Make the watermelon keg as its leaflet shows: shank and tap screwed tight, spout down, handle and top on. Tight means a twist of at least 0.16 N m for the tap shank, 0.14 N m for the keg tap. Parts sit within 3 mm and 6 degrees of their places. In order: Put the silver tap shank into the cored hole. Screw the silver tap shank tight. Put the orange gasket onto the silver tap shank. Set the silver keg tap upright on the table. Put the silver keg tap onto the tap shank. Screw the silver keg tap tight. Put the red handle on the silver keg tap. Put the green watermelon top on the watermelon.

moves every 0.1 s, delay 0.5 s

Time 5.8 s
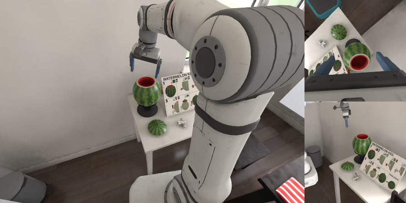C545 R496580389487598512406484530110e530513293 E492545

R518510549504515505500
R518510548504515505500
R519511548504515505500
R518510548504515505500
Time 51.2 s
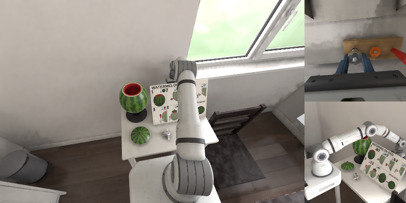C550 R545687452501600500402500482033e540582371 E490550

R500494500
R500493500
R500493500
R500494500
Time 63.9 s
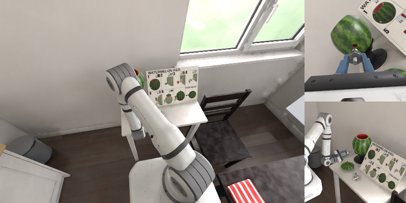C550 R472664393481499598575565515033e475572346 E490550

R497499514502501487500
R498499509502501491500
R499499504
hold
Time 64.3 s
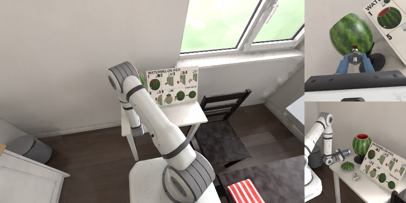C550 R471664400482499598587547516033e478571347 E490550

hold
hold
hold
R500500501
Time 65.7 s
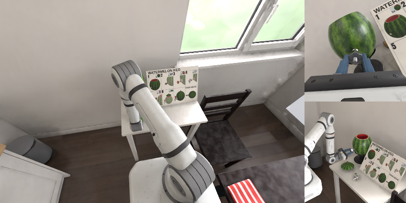C550 R469663406483499599592535516033e479571349 E490550

R499499503
R500499503
R500500503
R500500503
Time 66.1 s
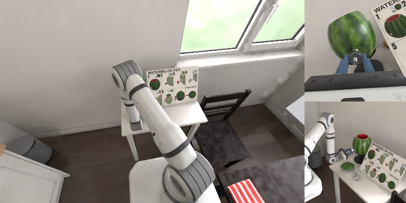C550 R469664407483499599592535516033e480571349 E490550

R500500503
R500499503
R500499503
R500499500
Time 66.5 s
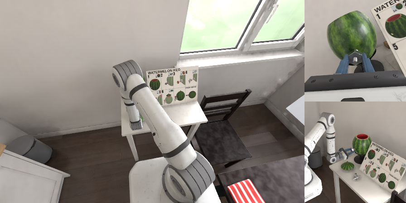C550 R469664409483499599592535516033e480571349 E490550

hold
hold
hold
hold
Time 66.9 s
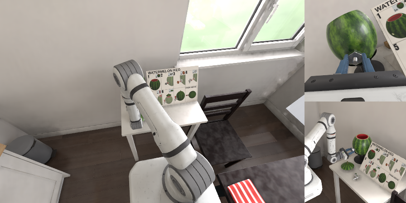C550 R469664410483499598592535517033e481571350 E490550

hold
hold
hold
R500499501
hold
hold
R500499502500500500500
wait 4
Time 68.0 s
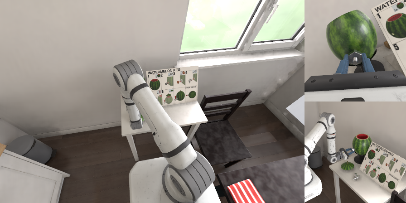C550 R469664410483499598592535517033e481571350 E490550

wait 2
R500499501498500510500
R500499502495500528500
R500499502493500543500
R500499502492500549500
R501499501492500550500
R501499502492500551500
R501499502492500551500
R501500502492500550500
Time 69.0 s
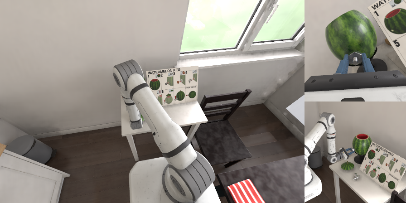C550 R469664410483499599581556515033e481571350 E490550

R501500502492500550500
R501500501492501550500
R501501502492501550500
R501501502492501550500
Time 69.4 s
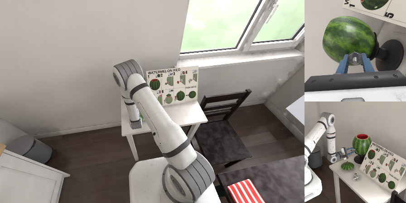C550 R469663410483500599527596505033e481570350 E490550

R501501501492501550500
R501502501492501551500
R501502502492501551500
R500502502492501550500
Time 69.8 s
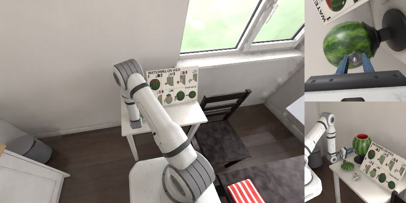C550 R469663410483501599460591493033e481570350 E490550

R500502501492501550500
R500502501492501550500
R500502502492501550500
R499502501492501550500
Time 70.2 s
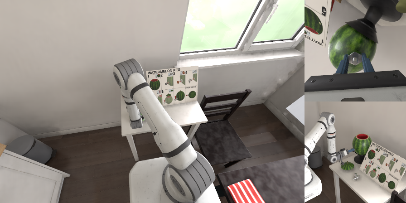C550 R469663410483501599415551485033e481570350 E490550

R499502501492501550500
R499502501492501550500
R498502501492500550500
R498502501492500550500
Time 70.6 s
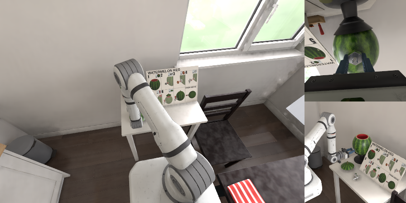C550 R469663411483501598405475483033e481570350 E490550

R498501501492500550500
R498501501492500550500
R498501501492500550500
R498500501492500550500
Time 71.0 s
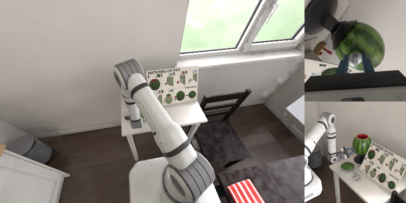C550 R469663411482501598436424489033e481570350 E490550

R498500501492500550500
R498500502492500551500
R498499501494501540500
R498499501497501522500
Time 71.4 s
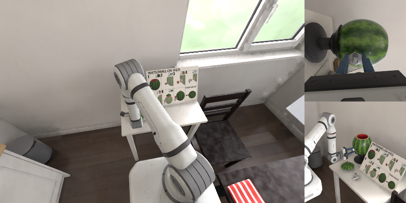C550 R469664411482501598498400500033e481570350 E490550

hold
hold
hold
R500500500500500500500
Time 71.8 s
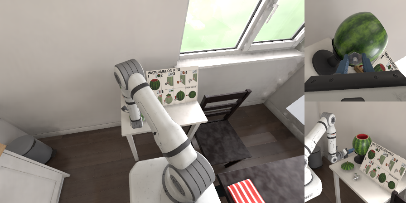C550 R469664411482501598562423512033e481570350 E490550

hold
hold
hold
hold
hold
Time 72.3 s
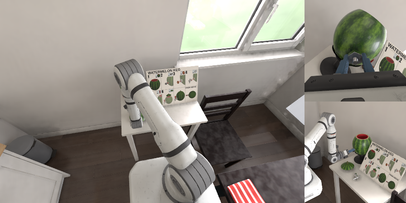C550 R469664411482501598575436514033e481570350 E490550

hold
hold
R500500500500500500516
hold
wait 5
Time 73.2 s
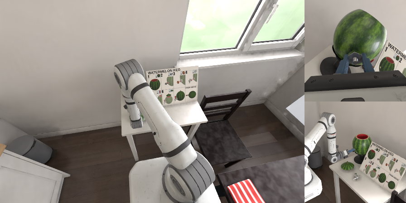C550 R469664411482501598575436514037e481570350 E490550

hold
R500498499502500495500
R499498498503499486500
R499498498505499469500
R499499499508499455500
R500500500510499447500
R500500500510500444500
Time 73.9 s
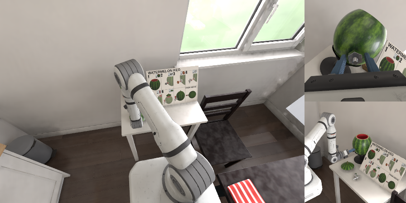C550 R469664411482501598575436514049e481570350 E490550

R500500500510500444500
R500500500510500444500
R500500500510500444500
R500499500510500444500
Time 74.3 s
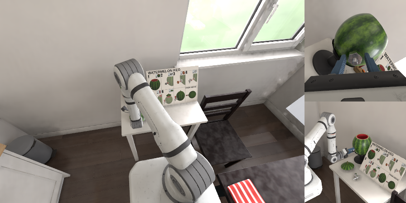C550 R469663410481501598546412509049e481570350 E490550

R500499500510499445500
R501500500510500445500
R501501500510500444500
R499501499510500444500
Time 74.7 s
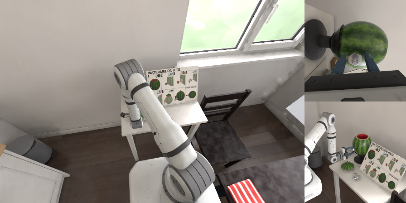C550 R469664411481501598462408494049e481570350 E490550

R500500499510500444500
R500499500510500444500
R500499500510500444500
R500500500510500445500
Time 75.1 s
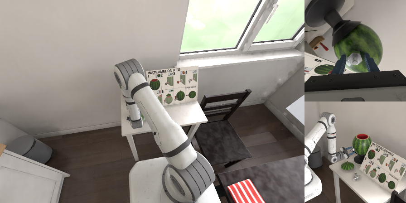C550 R469663411482501598409462484049e481570350 E490550

R500500500510499445500
R500500500510500444500
R500499500510500444500
R500500500510500444500
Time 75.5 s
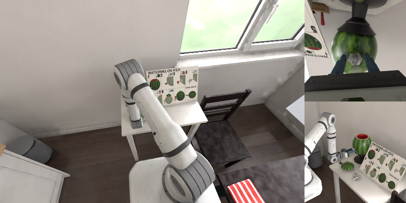C550 R469663410482501598410540484049e481570350 E490550

R500499500510499444500
R500500500510500444500
R500499499511500445500
R500500499511500445500
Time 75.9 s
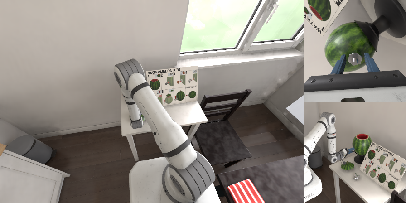C550 R469663410483500598464593493049e481570350 E490550

R501500500510499444500
R500500500509500448500
R500500500506500466500
R499500500503500486500
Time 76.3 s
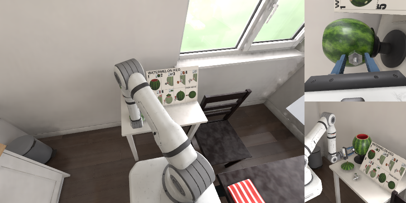C550 R469663410482500598540591507049e481570350 E490550

hold
hold
hold
R500500499500500500460
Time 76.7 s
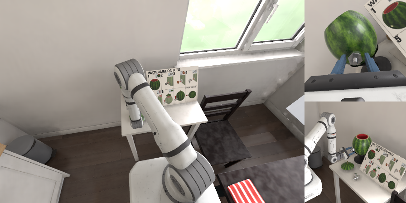C550 R468663410482500598590540517049e481570350 E490550

R501500500500500500460
R500499500500500500460
R500499500500500500460
R500500499500500500464
hold
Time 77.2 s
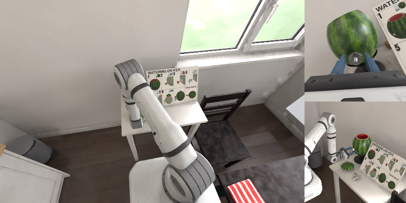C550 R469663410481499598592535518049e481570350 E490550

hold
hold
hold
hold
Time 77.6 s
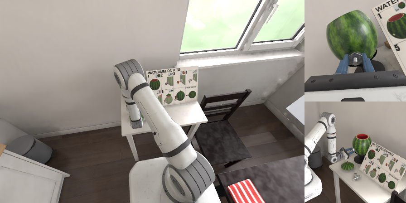C550 R469663410482500598592535517033e481570350 E490550

R500500500498500510500
R499500501495500528500
R499500502492500543500
R499500502491500549500
R499500502491500550500
R499500502491500550500
R499500502491500549500
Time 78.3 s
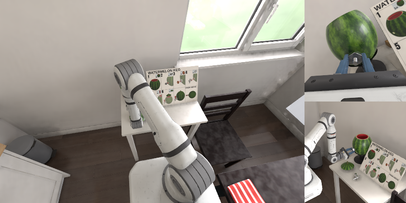C550 R469663411482499598585550516033e481570350 E490550

R499500501491500549500
R499500501491500550500
R499500502490499550500
R499500501491499550500
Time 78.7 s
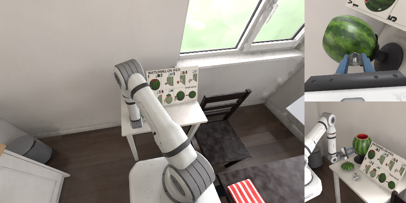C550 R469663411482499598534594507033e481570350 E490550

R499500501491500549500
R499500501490499549500
R499500502491499549500
R499500501491499550500
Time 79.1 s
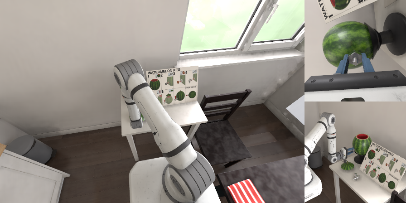C550 R469663411483500599475597496033e481571350 E490550

R499500501491499550500
R499500501491499549500
R499500501491499549500
R499500502491499549500
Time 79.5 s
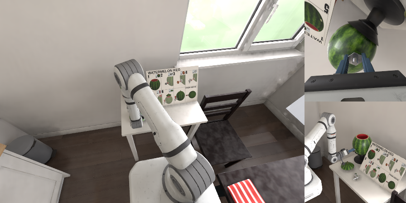C550 R469663411483500599420558486033e481570350 E490550

R499500501491499550500
R499500501491499550500
R499500501491499549500
R499500501491499549500
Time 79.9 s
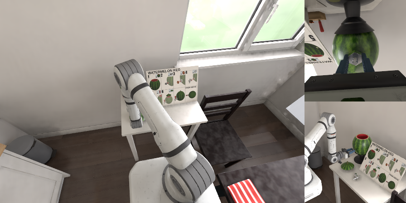C550 R469663411483501598403484483033e481570350 E490550

R499500501491499549500
R499500502491499550500
R499500501491499550500
R499500501491499549500
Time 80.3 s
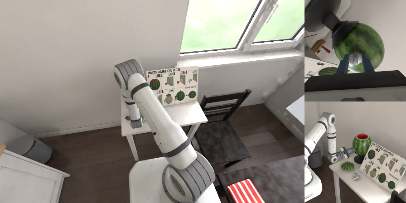C550 R469663411482501598436424489033e481570350 E490550

R499500501491499549500
R499500501491499549500
R499500501491499549500
R499500501493499539500
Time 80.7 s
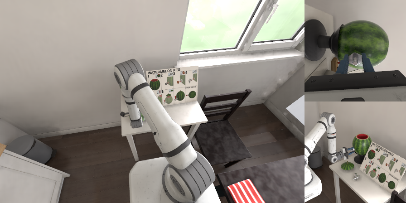C550 R469664412482501598491400499033e481570350 E490550

R499500501496499521500
hold
hold
R499500501500499500500
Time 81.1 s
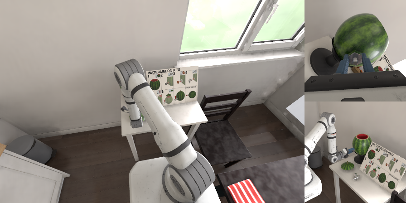C550 R469664412481501598556418511033e482570350 E490550

hold
R499500501500499500514
hold
hold
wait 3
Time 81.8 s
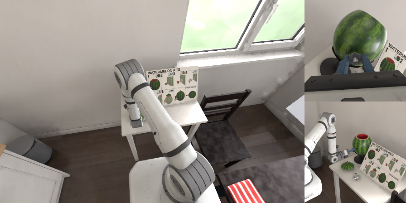C550 R469664412481500598576436515033e482570350 E490550

R501499498501500494500
R501499496503501486500
R501499496506501469500
R500500498508500454500
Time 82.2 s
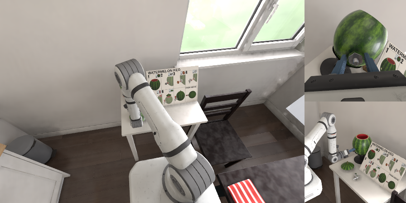C550 R468664412481500598576436515047e482570350 E490550

R501500500509500446500
R501500500510500445500
R500500500510500444500
R499500500510500444500
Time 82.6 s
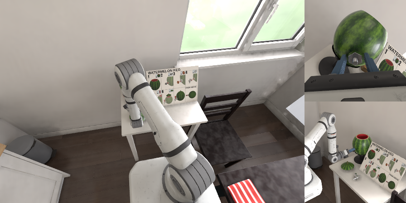C550 R469663411481500598570430514047e482570350 E490550

R500499500509500444500
R500500499509500444500
R500500499510500444500
R500500500510499445500
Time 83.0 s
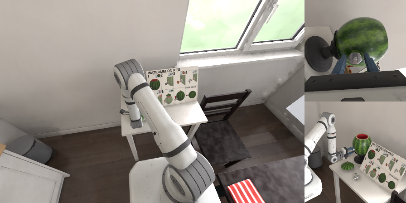C550 R469664411482501598509400502047e481570350 E490550

R500500500509499445500
R501500500509500444500
R500500500510500444500
R499500500510500444500
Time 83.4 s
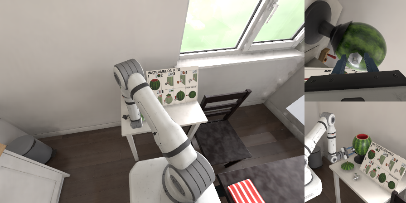C550 R469663411482501598430430488047e481570350 E490550

R500500500510500444500
R500499500510500444500
R500499500510500444500
R500499500510500445500
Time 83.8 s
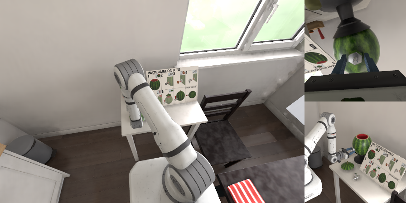C550 R469663411482501598402491483047e481570350 E490550

R500500500510500445500
R501500500510500444500
R501500500510500444500
R500499499509500444500
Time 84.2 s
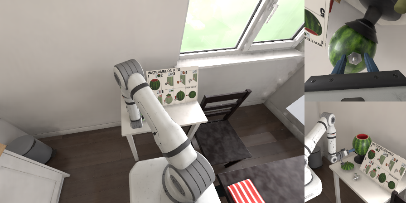C550 R469663411483501599432572488047e481570350 E490550

R500499499509500444500
R500499500510500444500
R500500501510499444500
R500500501509499448500
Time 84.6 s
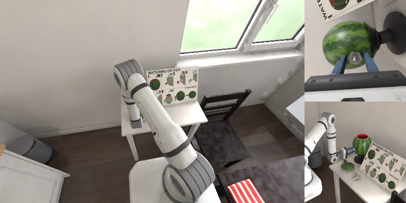C550 R469663411483500599492600499047e481570350 E490550

R500500500506500466500
R500500499503500486500
hold
hold
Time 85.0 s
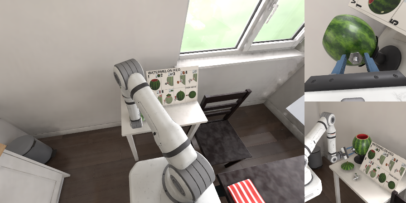C550 R469663411483500598564576511047e481570350 E490550

hold
R500499500500500500460
R500499500500500500460
R500500500500500500460
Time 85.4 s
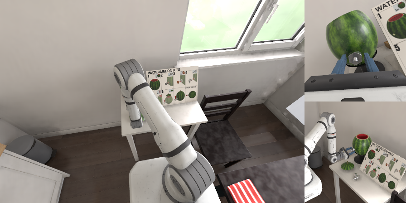C550 R469663411482500598592534517047e481570350 E490550

R500500500500500500461
hold
hold
hold
hold
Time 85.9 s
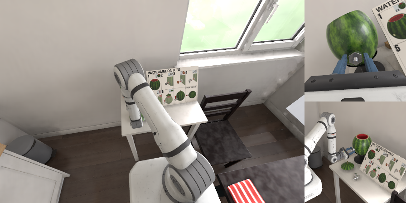C550 R469663411482500598592534517035e482570350 E490550

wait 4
R500500500498500511500
R499500501495500529500
R499500501492500543500
R499500501491500548500
R499500502491500549500
R499500501491500550500
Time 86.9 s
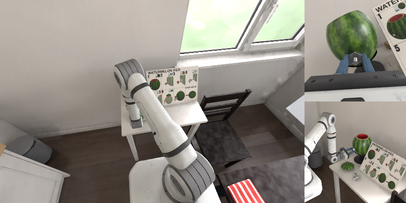C550 R469663411482500598592535517033e481570350 E490550

R499500501491500550500
R499500501491500550500
R499499501491500550500
R499499501491500550500
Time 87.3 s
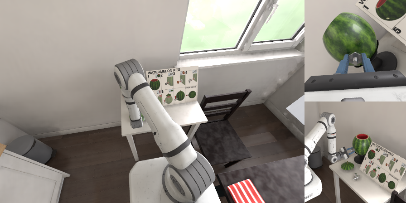C550 R469663411482500598564576512033e481570350 E490550

R499499501491500549500
R499499501491500549500
R499499502491500550500
R499499501491500550500
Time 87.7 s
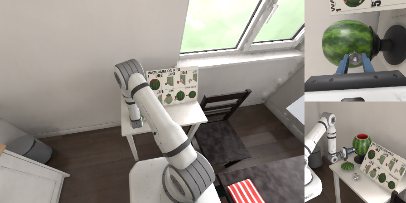C550 R469663411483500599501600500033e482570350 E490550

R499499501491500550500
R499499501491500550500
R499499501491500549500
R499499502491500549500
